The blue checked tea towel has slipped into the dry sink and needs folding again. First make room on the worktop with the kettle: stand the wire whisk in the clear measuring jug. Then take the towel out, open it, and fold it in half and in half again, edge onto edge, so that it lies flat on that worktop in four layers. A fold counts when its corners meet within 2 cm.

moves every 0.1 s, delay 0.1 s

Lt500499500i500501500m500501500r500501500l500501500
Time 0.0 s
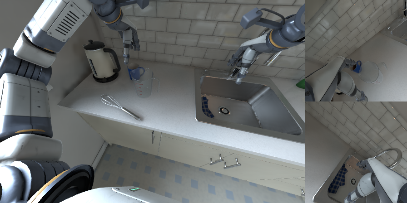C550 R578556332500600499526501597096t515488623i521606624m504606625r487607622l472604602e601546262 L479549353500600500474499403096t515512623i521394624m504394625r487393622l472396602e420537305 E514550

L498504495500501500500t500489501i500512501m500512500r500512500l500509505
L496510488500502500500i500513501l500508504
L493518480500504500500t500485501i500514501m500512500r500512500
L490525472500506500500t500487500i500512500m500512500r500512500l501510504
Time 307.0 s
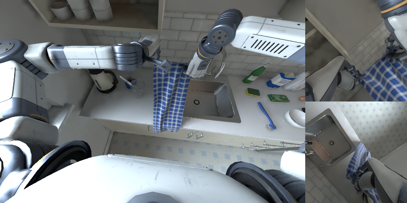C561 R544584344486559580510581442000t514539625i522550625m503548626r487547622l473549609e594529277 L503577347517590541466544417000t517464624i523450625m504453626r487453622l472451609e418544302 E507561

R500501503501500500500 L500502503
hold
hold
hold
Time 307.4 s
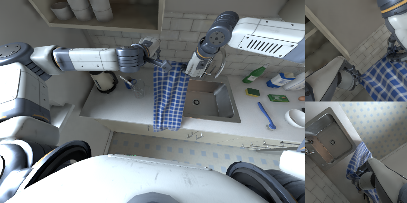C561 R544585346487558580510582443000t514539625i522550625m503548626r487547622l473549609e593529279 L504578349517589543467546418000t517464624i523451625m504453626r487453622l472451609e418546302 E507561

hold
hold
hold
hold
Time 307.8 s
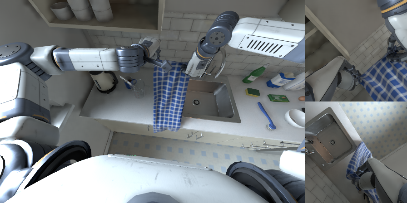C561 R544585346487558580510582443000t514539625i522550625m503548626r487547622l473549609e593529279 L504578349517589543467546418000t517464624i523451625m504453626r487453622l472451609e418546302 E507561

hold
hold
hold
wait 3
R499499508 L500498508501500499500
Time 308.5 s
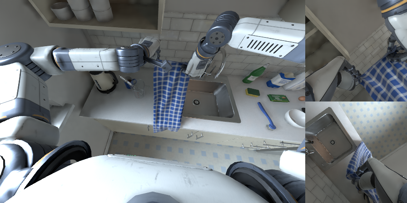C561 R544585346487558580510582443000t514539625i522550625m503548626r487547622l473549609e593529279 L504578349517589543467546418000t517464624i523451625m504453626r487453622l472451609e418546302 E507561

R498499515 L500496516502500499500
R497499520 L499496520503500499500
R498499521501500501500 L499496521503500499500
R498499521 L500496522503500499500
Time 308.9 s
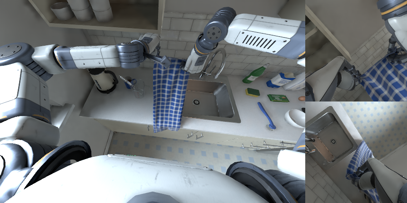C561 R544584351487558580510581443000t514539625i522550625m503548626r487547622l473549609e590529282 L504577354518587545467549419000t517464624i523451625m504453626r487453622l472451609e419546302 E507561

R498499520 L500495522503501498500
R498499518 L499495520
R498499516 L499496517502500499500
R498499510 L500497509
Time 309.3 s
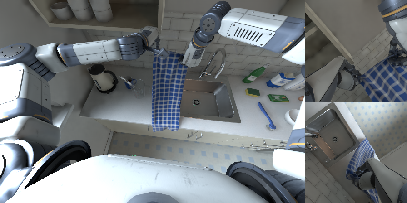C561 R543584361486557581509582443000t514539625i522550625m503548626r487547622l473549609e584531287 L503575365520585548468552421000t517464624i523451625m504453626r487453622l472451609e420547303 E507561

L500500502
hold
hold
L500500500
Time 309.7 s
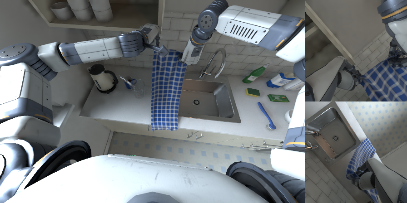C561 R542584363486557581509582444000t514539625i522550625m503548626r487547622l473549609e584531287 L504575367520585549468553422000t517464624i523451625m504453626r487453622l472451609e420547303 E507561

hold
hold
hold
hold
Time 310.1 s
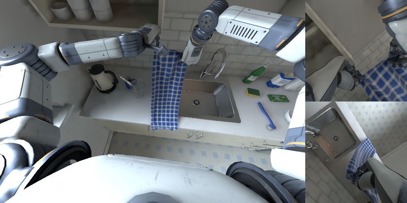C561 R542584363486557581509582444000t514539625i522550625m503548626r487547622l473549609e584531287 L504575367520585549468553422000t517464624i523451625m504453626r487453622l472451609e420547303 E507561

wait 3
R500499500 L500499500
R499494501 L498494501501500500500e500494500
R497489502500499500500 L497488502
R496487503 L496486502501500499500
R496486503 L496485502502500499500
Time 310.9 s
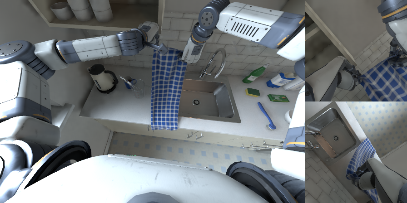C561 R542581363486557581510582444000t514539625i522550625m503548626r487547622l473549609e583530287 L503572367520584550468554422000t517464624i523451625m504453626r487453622l472451609e419545303 E507561

R497487503 L496486502
R498488503 L497487502501500500500
R498493501 L498492501
R499498500
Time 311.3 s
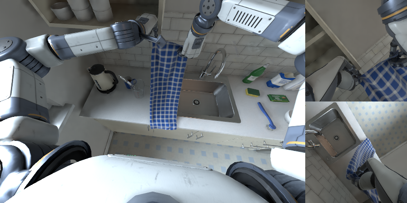C561 R541576364485557581510582444000t514539625i522550625m503548626r487547622l473549609e581528288 L501566368521583552468556423000t517464624i523451625m504453626r487453622l472451609e418543302 E507561

hold
hold
L500500500
hold
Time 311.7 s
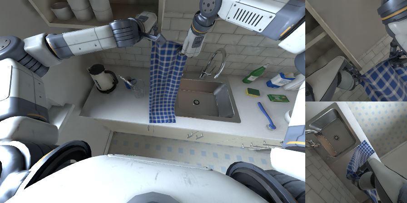C561 R540575364485557581510582444000t514539625i522550625m503548626r487547622l473549609e581527288 L501566368521583552468556423000t517464624i523451625m504453626r487453622l472451609e418542302 E507561

hold
hold
hold
hold
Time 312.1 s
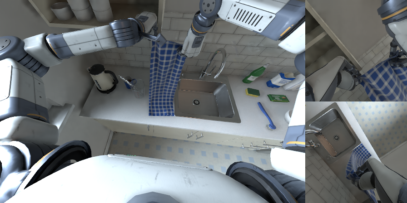C561 R540575364485557581510582444000t514539625i522550625m503548626r487547622l473549609e581527288 L501566368521583552468556423000t517464624i523451625m504453626r487453622l472451609e418542302 E507561

hold
hold
hold
hold
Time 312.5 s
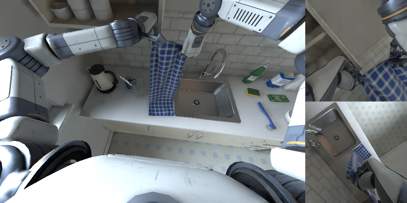C561 R540575364485557581510582444000t514539625i522550625m503548626r487547622l473549609e581527288 L501566368521583552468556423000t517464624i523451625m504453626r487453622l472451609e418542302 E507561

hold
hold
hold
hold
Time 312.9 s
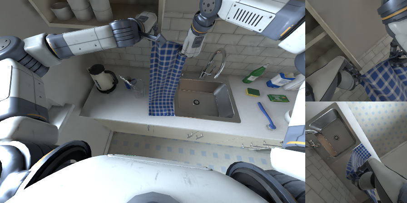C561 R540575364485557581510582444000t514539625i522550625m503548626r487547622l473549609e581527288 L501566368521583552468556423000t517464624i523451625m504453626r487453622l472451609e418542302 E507561

hold
hold
hold
hold
